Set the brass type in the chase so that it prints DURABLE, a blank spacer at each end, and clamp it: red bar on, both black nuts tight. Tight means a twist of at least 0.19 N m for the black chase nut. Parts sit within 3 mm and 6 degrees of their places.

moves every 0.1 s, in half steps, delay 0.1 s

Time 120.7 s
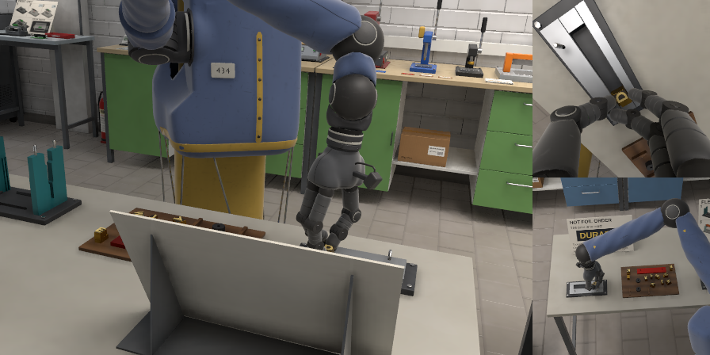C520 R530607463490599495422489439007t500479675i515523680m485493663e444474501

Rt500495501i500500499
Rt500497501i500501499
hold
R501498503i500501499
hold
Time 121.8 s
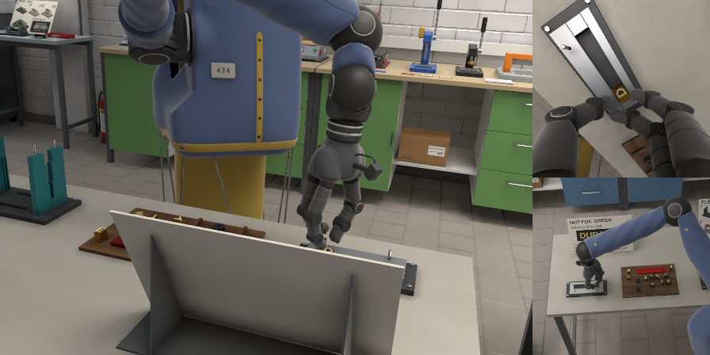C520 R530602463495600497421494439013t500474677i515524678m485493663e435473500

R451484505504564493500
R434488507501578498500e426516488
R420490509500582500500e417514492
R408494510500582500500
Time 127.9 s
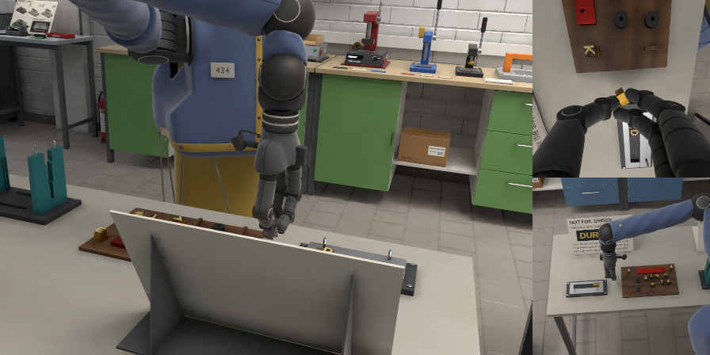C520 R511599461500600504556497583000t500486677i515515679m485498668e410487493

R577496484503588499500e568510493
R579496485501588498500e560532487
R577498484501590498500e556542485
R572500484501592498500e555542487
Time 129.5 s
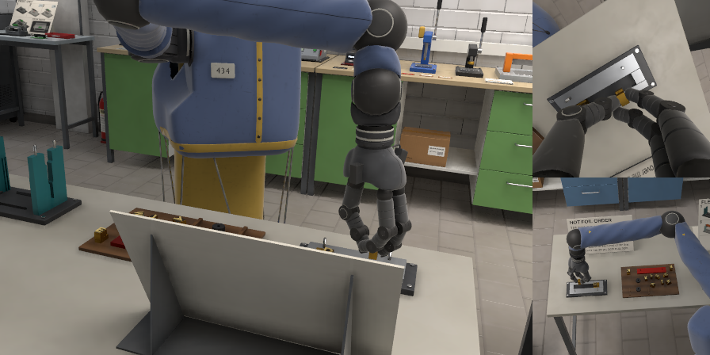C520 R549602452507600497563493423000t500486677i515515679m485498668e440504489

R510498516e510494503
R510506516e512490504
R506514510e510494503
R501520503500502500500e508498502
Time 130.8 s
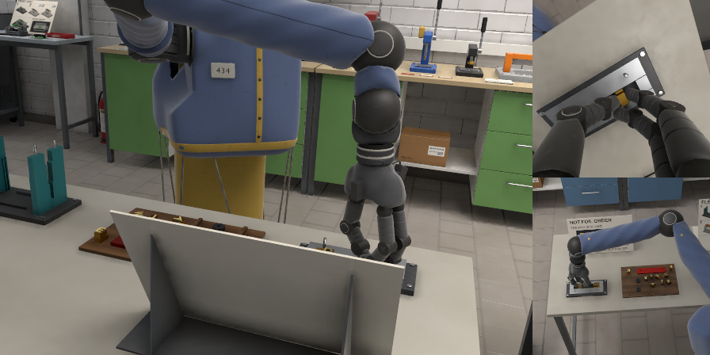C520 R550609454507600497563493422000t500486676i515515679m485498668e442500491

Rt500496499
Rt500494500i500505501
Rt500492502i500503501
Rt500491503
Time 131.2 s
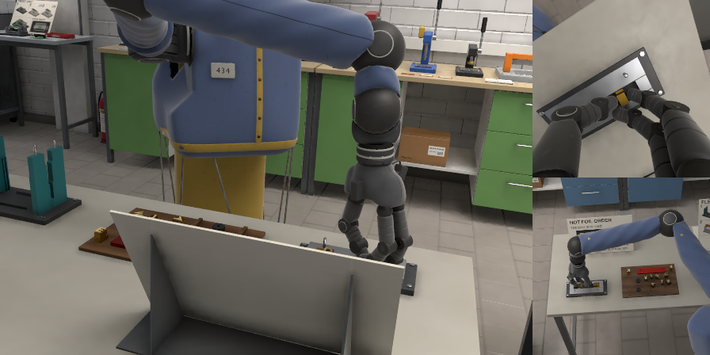C520 R550609454507600497563493423004t500482675i515520679m485496667e442500491

Rt500493503
Rt500496503i500501501
Rt500498502
Rt500499502
Rt500499502i500501501
hold
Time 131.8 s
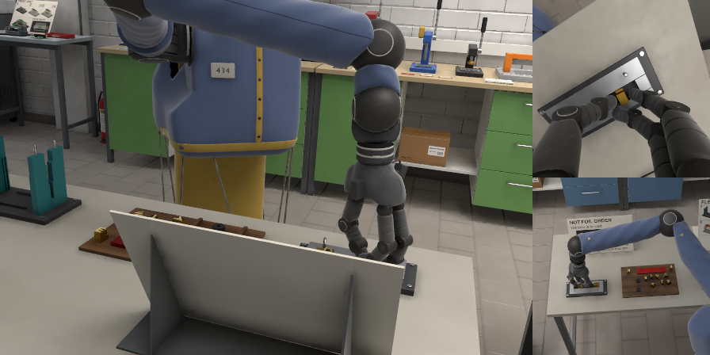C520 R550609454507600497563493423004t500482677i515521680m485496667e442500491

R503500504
R503488504e506484505
R503474504e512462512
R502460505503500508500t500499499i500500499e537456520
R499454506505500513500i500501499e556452527
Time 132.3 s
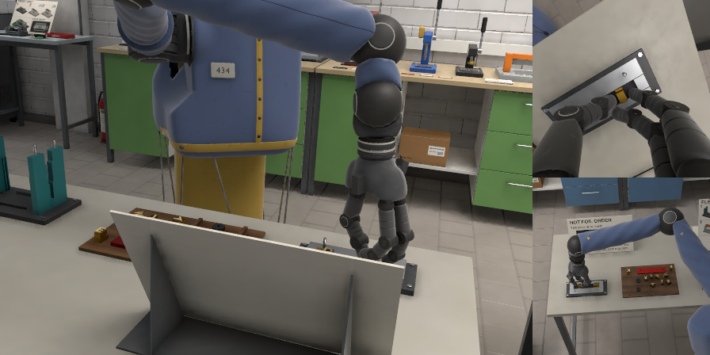C520 R550605454505600498563495423006t500481678i515521680m485496667e445493493

R475466510504498511500e519452520
R441480515i500501499e462464506
R411488518500496500500t500499500e419480493
R397488523500494500500e401486493
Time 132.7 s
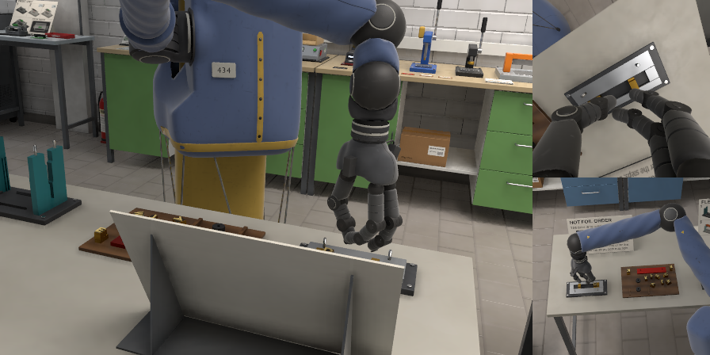C520 R538600456501600499565499424006t500480677i515522679m485496667e438483496

R386492528502494501500e388488496
R378492531502494501500e379490501
R367492535502492501500e371490508
R358496535501492503500e366494514
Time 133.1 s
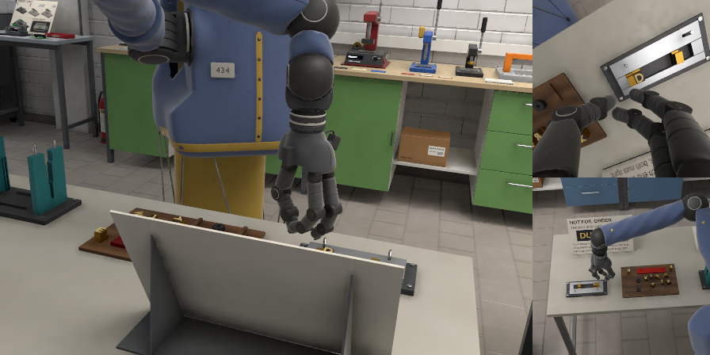C520 R512598463501600499569499427007t500480677i515522678m485496667e410480496

R353498535501492503500e362496521
R353500535502492501500e363500528
R353500535502492501500e362504536
R355502536501492503500e368512542
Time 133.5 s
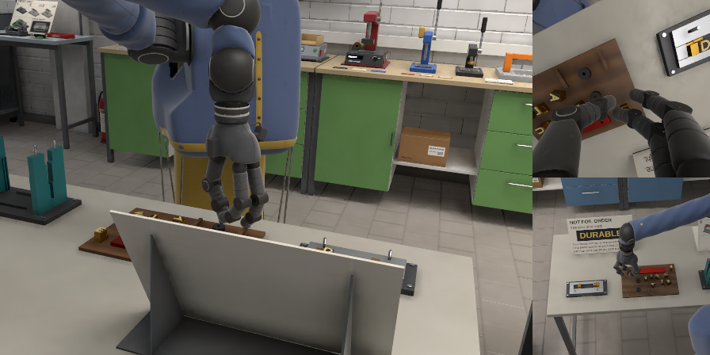C520 R479599470502600499573498432007t500480677i515522678m485496667e379479503

R362502535501494503500e375516545
R370504532503494504500e382516549
R381506528503494504500e394520548
R392508525501494503500e405524547
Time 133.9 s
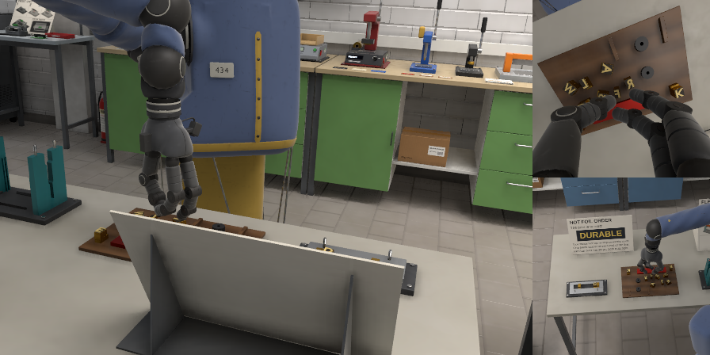C520 R451600476501600500576499435007t500480677i515522678m485496667e353482514

R409506522501494503500e418522544
R428506520e438520536
R459504511501498503500
hold
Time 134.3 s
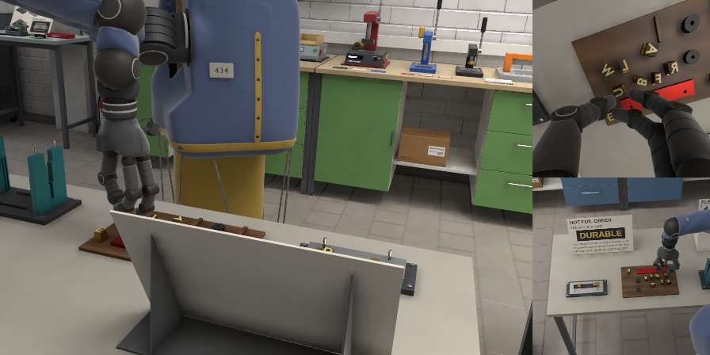C520 R435602480501600500578499438007t500480677i515522678m485496667e339486522

hold
hold
Rt500494500i500502500m500496497
hold
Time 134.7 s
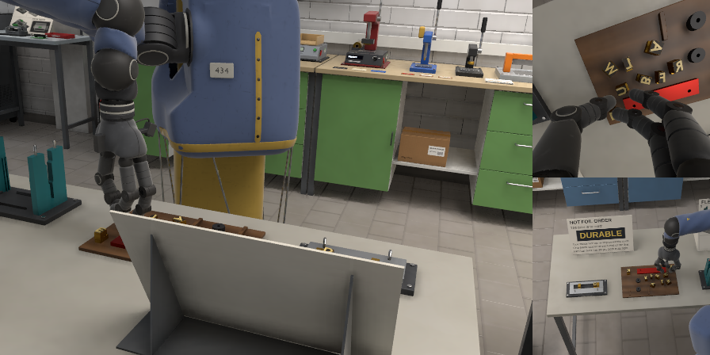C520 R435602480500600500578500438008t500478677i515523678m485496666e339486522

Rm500497497
hold
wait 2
R501496503
hold
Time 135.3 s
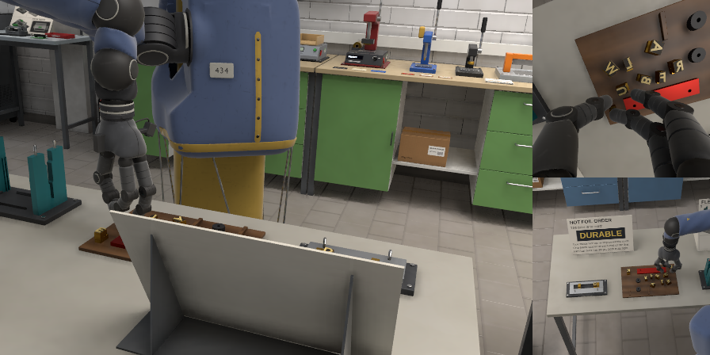C520 R435602480500600500578500438012t500474677i515524678m485492663e339485522

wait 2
R505500503500504500500
R509502504500506500500
R507510504
R503518504
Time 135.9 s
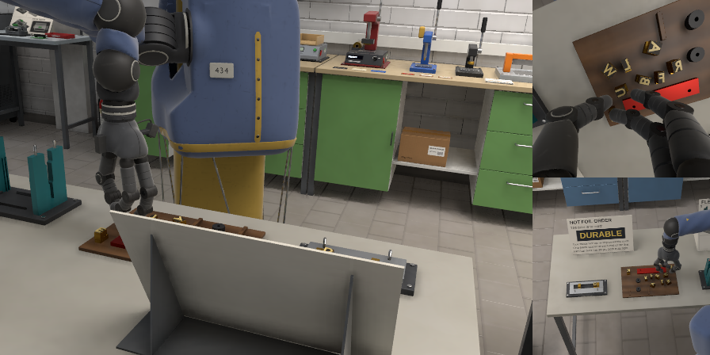C520 R436603480500600500576500436012t500474677i515524678m485492663e340486521

R501522503
R501520503
R501516503
R501512503
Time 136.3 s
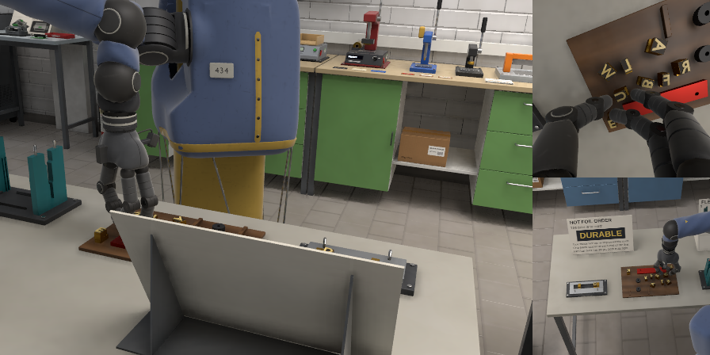C520 R436608480500600500576500436012t500474677i515524678m485492663e340489520

R501506503
hold
hold
hold
Rt500506500i500496501
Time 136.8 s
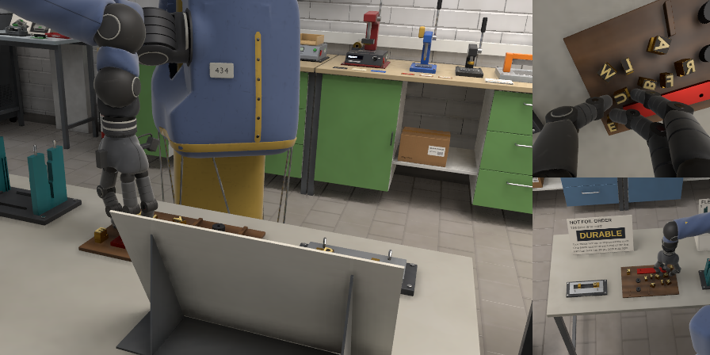C520 R436609480500600500577500436012t500474677i515524678m485492663e340490519

hold
hold
Ri500495500
Rt500502500i500495500
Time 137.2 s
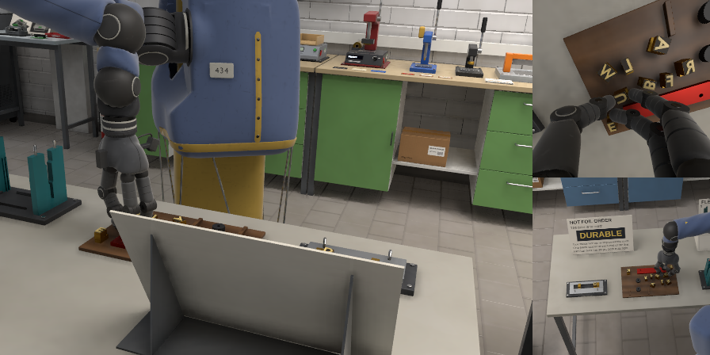C520 R436609480500600500577500436005t500479677i515520679m485493664e340490519

Rt500503499i500495499
Ri500494499
Rt500504499i500494499
Rt500504498
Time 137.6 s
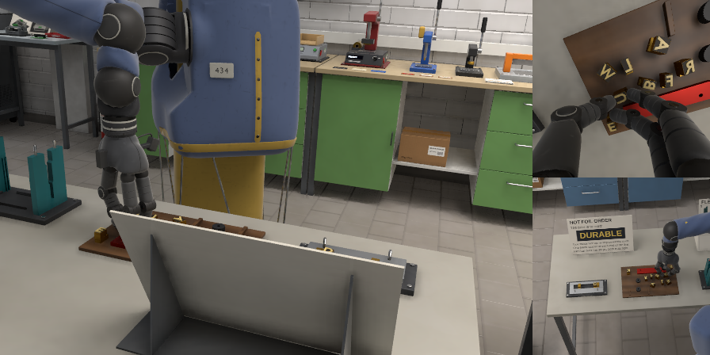C520 R436609480500600500577500436003t500480677i515517680m485493664e340490519

hold
Rt500505498
hold
R504496502
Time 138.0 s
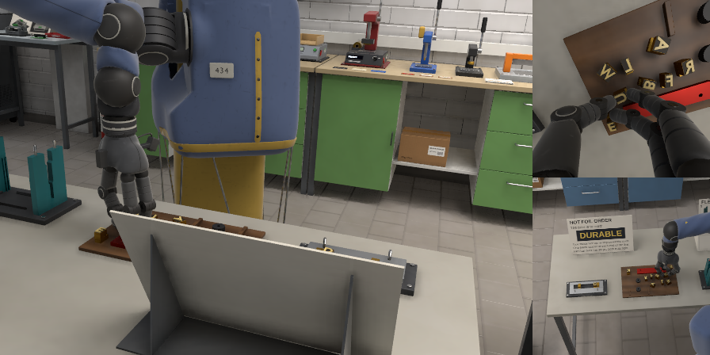C520 R436609480500600500577500436003t500480676i515517680m485493664e340490520

R504486502e499494502
R501474503e496488507
R501460503e495484511
R506456501500498500500e498486508
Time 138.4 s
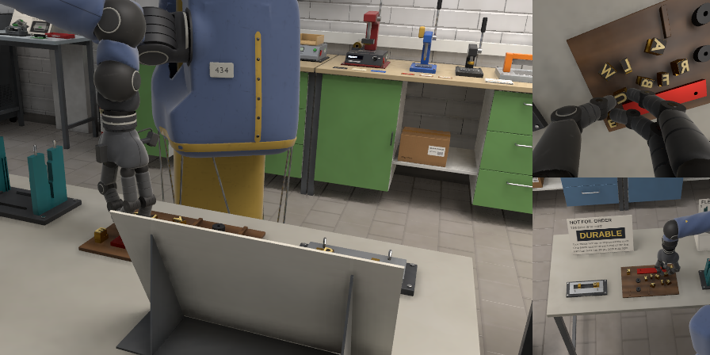C520 R436605480500600500577500436003t500480676i515517680m485493664e340487521

R533466496500488500500e522482491
R563482489499474497500e549484473
R592488481499464497500e571482459
R607488477499458497500e587482454
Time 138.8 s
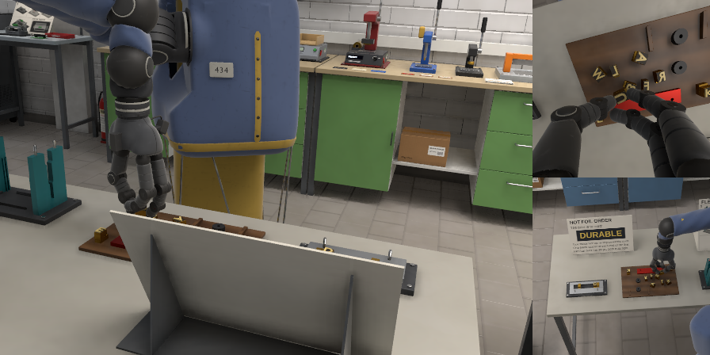C520 R448600477502600500586498450003t500480676i515517680m485493664e350482516

R623488476499450497500e605482449
R630490475499446497500e613484451
R639490473499442497500e626486453
R645494469500442496500e632490458
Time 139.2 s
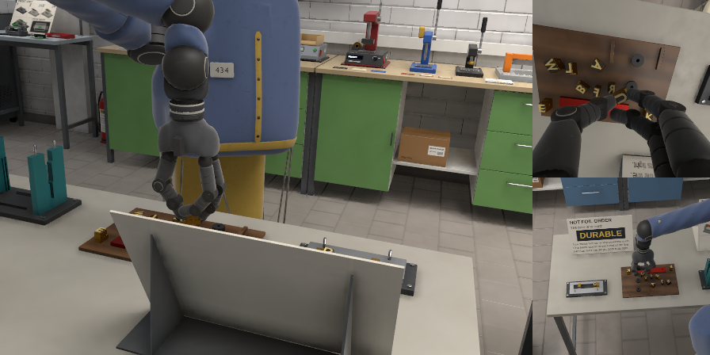C520 R476599471503600502599498488002t500480676i515517680m485493664e376477505

R647496470500442496500e637494463
R647496470500440496500e639496471
R641498472499442497500e640500478
R636500473499444497500e637504485
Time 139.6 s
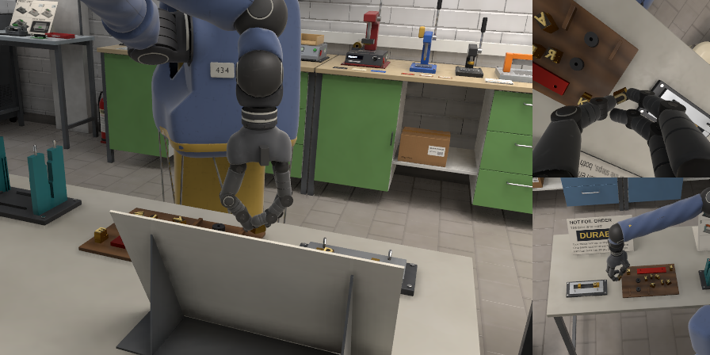C520 R508599464503600505595496532002t500480676i515517680m485493664e408475499

R624500474500448496500e629506492
R613502475500454496500e619510498
R595504480499462497500e605514500
R575504484499470497500e586514502
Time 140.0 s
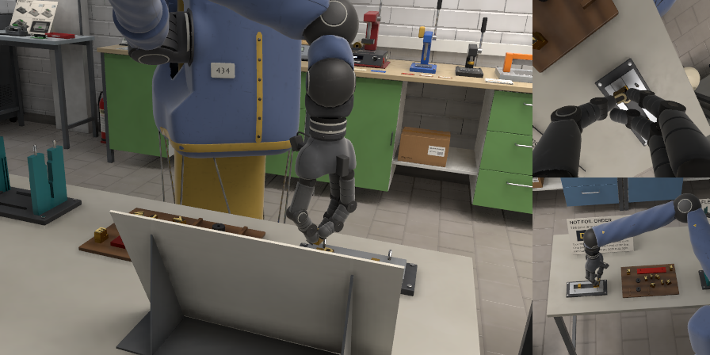C520 R533600459502600507578494562002t500480676i515517680m485493664e435475499

R542500492499482497500
R513498500
R499496502
hold
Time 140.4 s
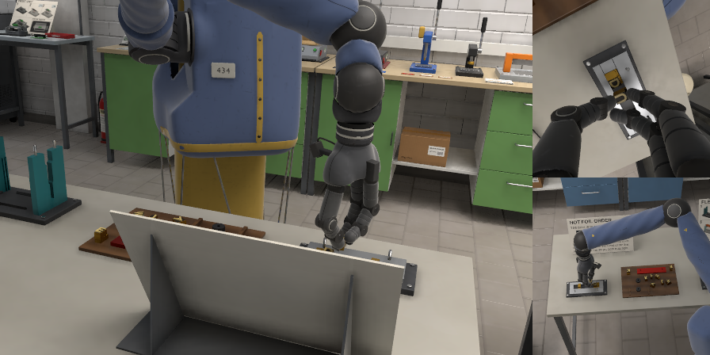C520 R538600458503600507572493569002t500480676i515517680m485493664e441476499

R502500501
R504508500501502507500
R504514500505502513500
R506520501504500515500
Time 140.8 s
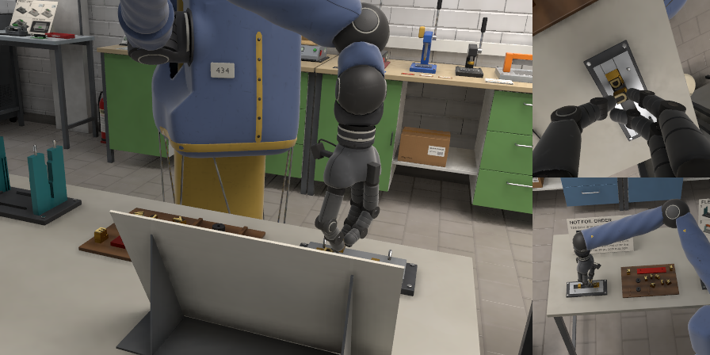C520 R538602457498600509573495568002t500480676i515517680m485493664e446477500

R506522501505500513500
R502520501503500508500
R499512502
R494504504
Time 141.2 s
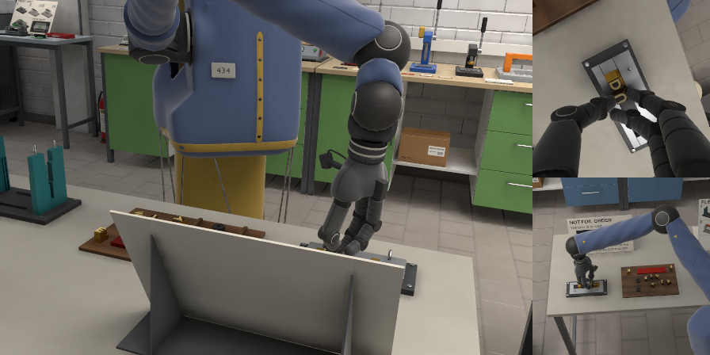C520 R538607457492599511573498568002t500481676i515518680m485493664e454480500

R491502505
R494502504
hold
R501500503
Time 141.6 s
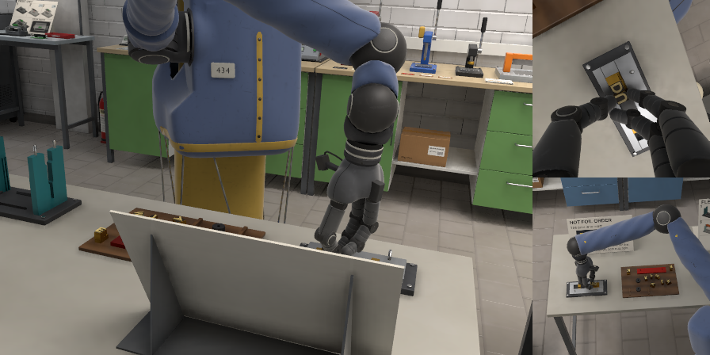C520 R537607457492599511573498568002t500481676i515518680m485493664e453480500

Rt500498501
hold
Rt500497502
hold
Rt500492501i500505500
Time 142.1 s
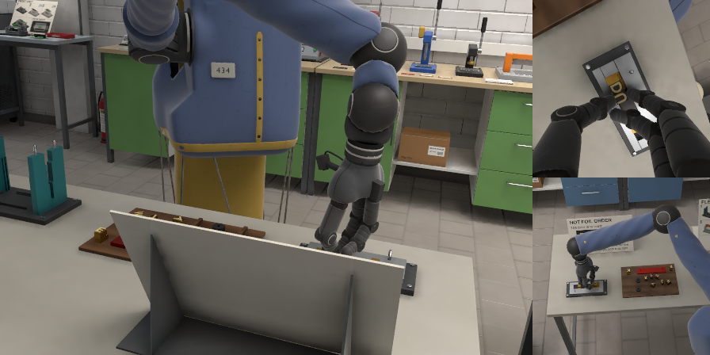C520 R537607458492599511573498568003t500480677i515517680m485493664e453480500

Rt500495500i500504500
Rt500496499
Rt500496499i500505500
Rt500497499i500505501
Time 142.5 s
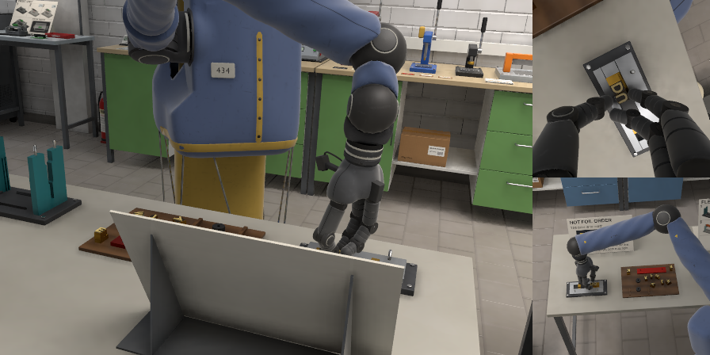C520 R537608457492599511573498568011t500474677i515521680m485493664e453480500

Rt500499500i500506501
Rt500501500i500504502
Rt500502500i500502501
Ri500499501
Ri500497501
Ri500496501
Ri500496500
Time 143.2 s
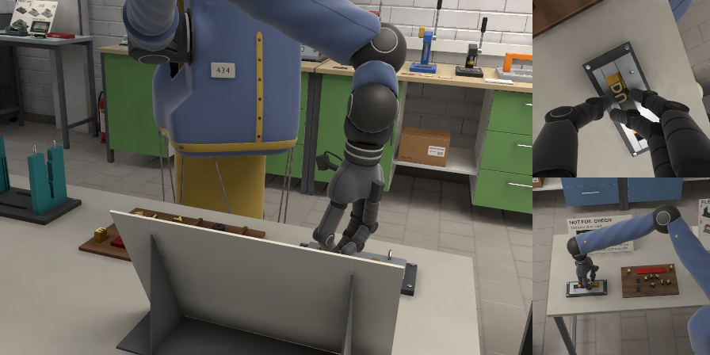C520 R537607458492599511573498568010t500474676i515521681m485493664e453480500

hold
R499500502i500498499
R499488502i500501499
R501474503497500501500i500504499
R500464504488500492500i500504499
R495464506478500485500i500503499
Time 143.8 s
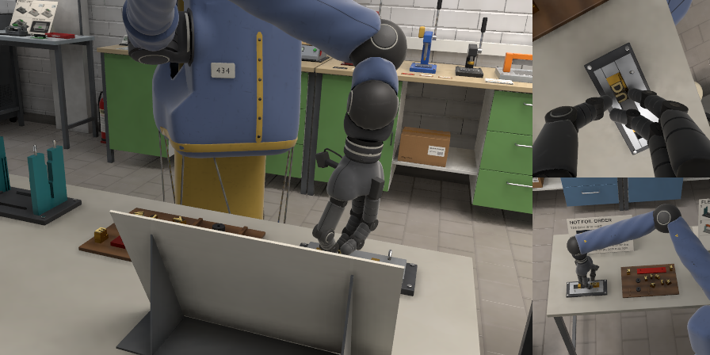C520 R537604457493599510573499568011t500474676i515522680m485493664e449477500

R467472508484500488500i500502499e419476496
R443482512i500501499e428482498
R420490512499498497500e420486499
R406494514e411488500
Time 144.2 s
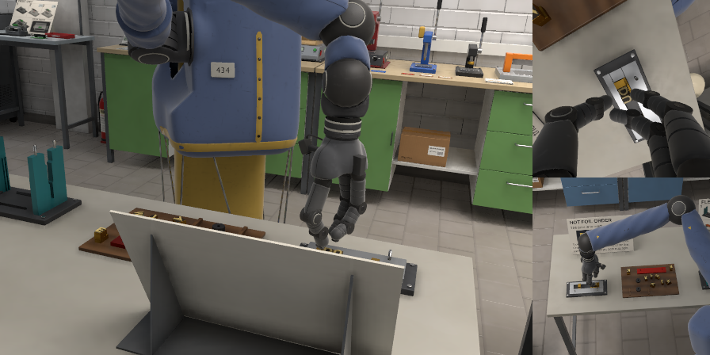C520 R528600459500600500573500568012t500474676i515524679m485493664e431471500

R392490516500498500500e400486504
R379490518502496501500e394488508
R370494520e384490514
R365496520502498501500e381494519
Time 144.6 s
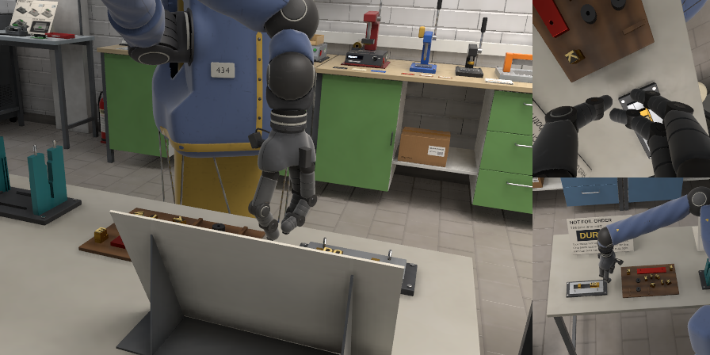C520 R503599462501600500571499570012t500474676i515524678m485493664e406467503

R362496521501496503500e381498524
R361498520e378500529
R363500519501498503500e383504534
R365502520501496503500e385508539
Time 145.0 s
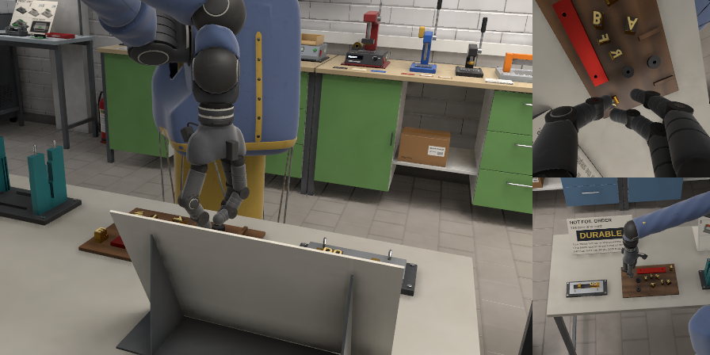C520 R473599466501600500570499571012t500474676i515524678m485493664e378467510

R370502520e390512542
R377504519502498501500
R386506518502498501500e387552534
R397506514499498502500e389580526
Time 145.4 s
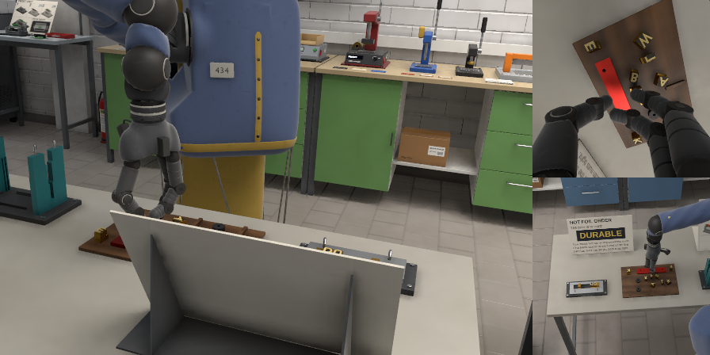C520 R445600470501600501569499573012t500474676i515524678m485493664e353472520

R412508512e412566525
R430508510501498503500
R462502508
hold
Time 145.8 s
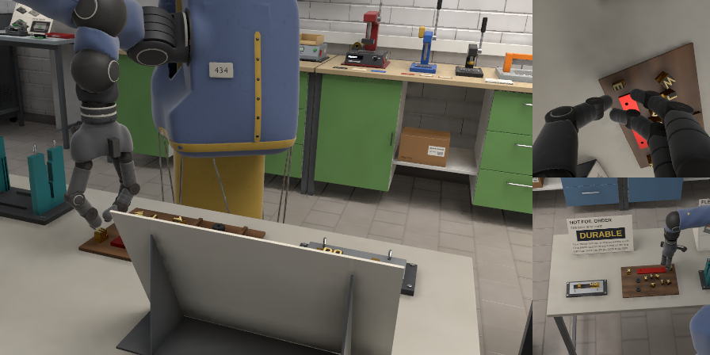C520 R427602472501600501567499574012t500474676i515524678m485493664e338482525

hold
hold
R502504501499502502500
R503512504
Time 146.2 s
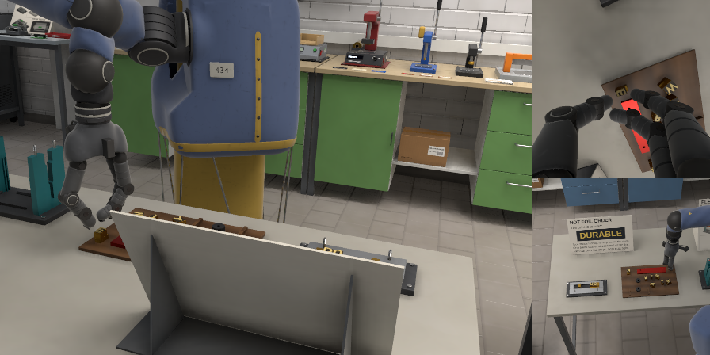C520 R427602472500600501568499574012t500474676i515524678m485493664e338481525

R503520504500502500500
R503524504
R502524501
R502520501e493528492
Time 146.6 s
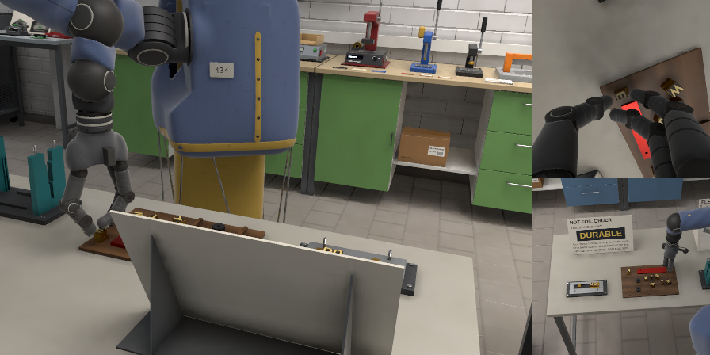C520 R427607472500600501568499573012t500474676i515524678m485493664e339484523

R501510503e492526494
hold
hold
hold
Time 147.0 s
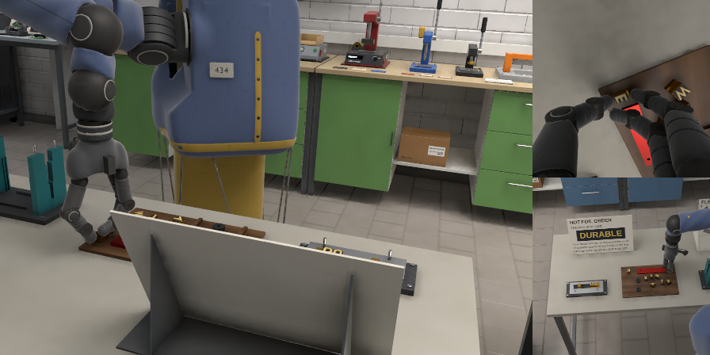C520 R427609472500600501568499573012t500474676i515524678m485493664e338487522

R501498503t500505501i500496501
hold
Rt500505500
Ri500495500
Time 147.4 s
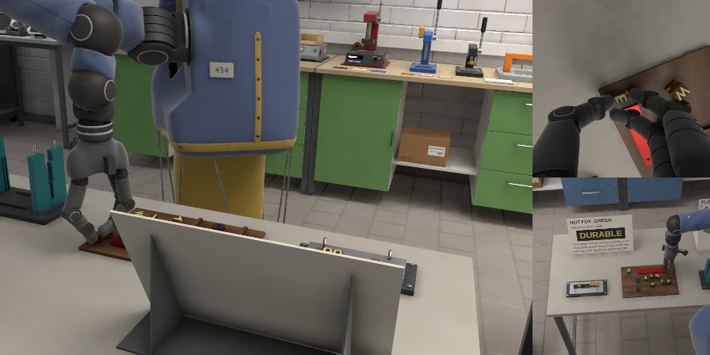C520 R427610472500600501568499573006t500478677i515521679m485493664e338487522

Ri500495500
Ri500495500
Rt500503499i500494499
Ri500494498
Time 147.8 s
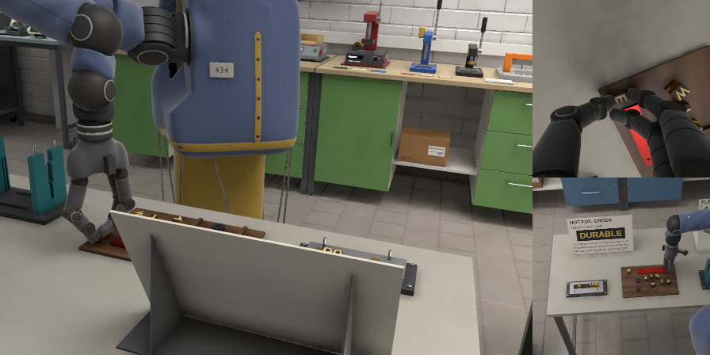C520 R427609472500600501568499573004t500479677i515518680m485493664e338487522

Rt500504499
Rt500505499
Rt500506498
hold
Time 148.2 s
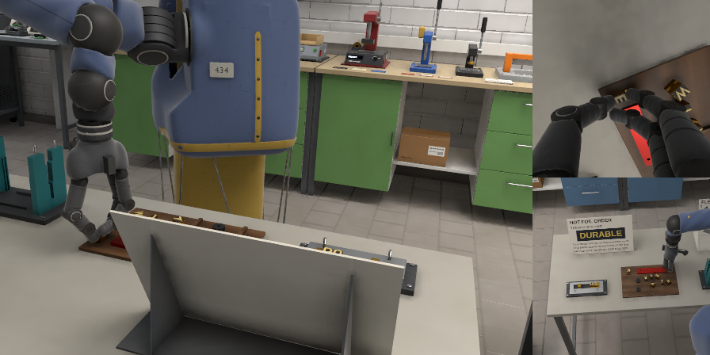C520 R427609472500600501568499573003t500480677i515517680m485493664e338487522

R503496504
R503486504
R501474503
R501460503
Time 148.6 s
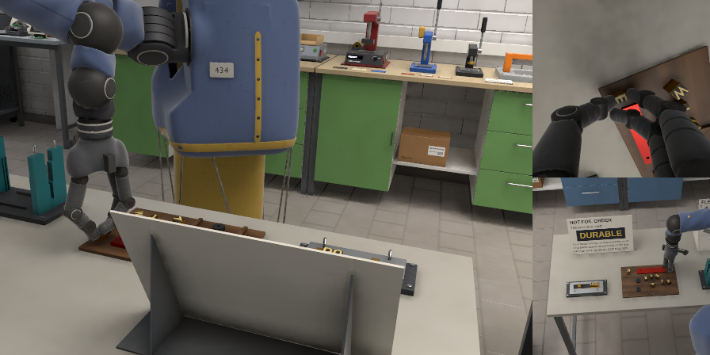C520 R427607472500600501568499573002t500480676i515517680m485493664e337486523

R508454502
R535464497e528480489
R566482493502500501500e556480468
R594488486e577482453
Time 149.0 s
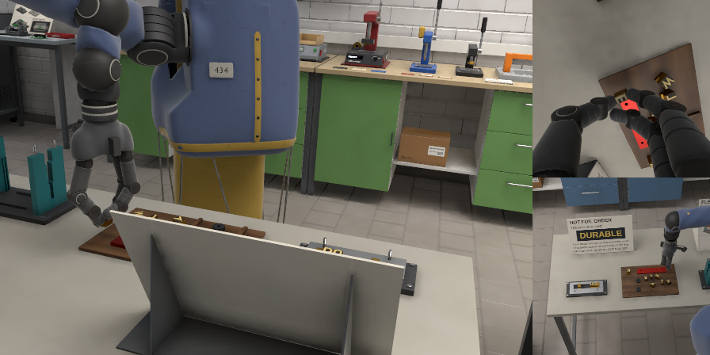C520 R434600471500600501568499573002t500480676i515517680m485493664e344482521

R610490485503502499500e588484448
R623488485e600486447
R635490484501500498500e612490446
R646490481501500498500e622494447
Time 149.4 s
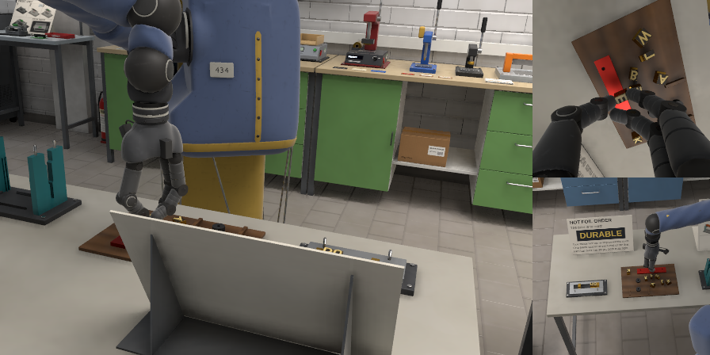C520 R460599467500600503569498572002t500480676i515517680m485493664e367477509

R650492480501502498500e628500449
R655494480502502496500e634506455
R656494479502502496500e637510463
R656496479e640514469
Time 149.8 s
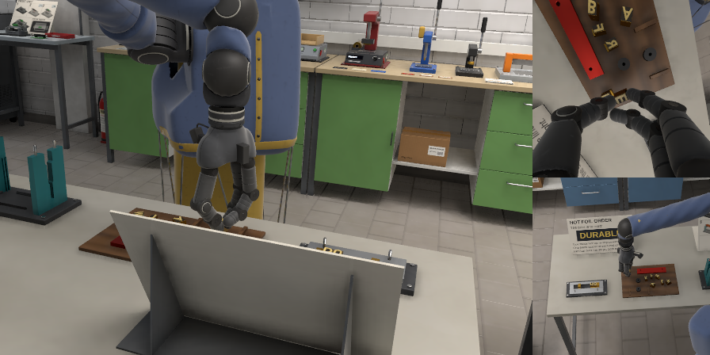C520 R494598462501600505570496571002t500481676i515517680m485493664e397477500

R655496480e639518475
R646500481501500498500e636520482
R639500481501502498500e632524489
R627502482501502498500e623526496
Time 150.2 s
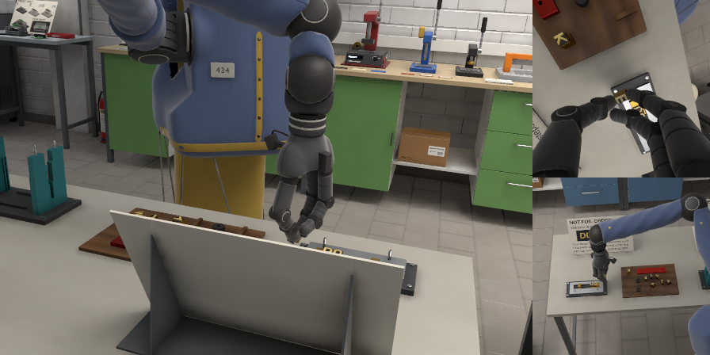C520 R526599458501600507570494571002t500481676i515517680m485493664e428480496

R615502483e613526502
R596504487499500497500e596526505
R577502489
R543500494499502497500
